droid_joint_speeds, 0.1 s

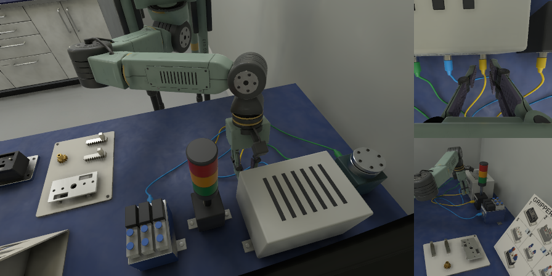R joints 42 103 -83 103 -88 88 64, 766 96 921, 25 -1 -97, -3 -100 0, 27. Torso joints 619. Base. Camera 1018 -46 1394, -62 12 -77, 24 97 -4

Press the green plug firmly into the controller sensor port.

[0.11, 0.02, 0.24, 0.22, -0.12, 0.09, 0.13, 0.78, 0.002, 0.000, 0.000, 0.00]
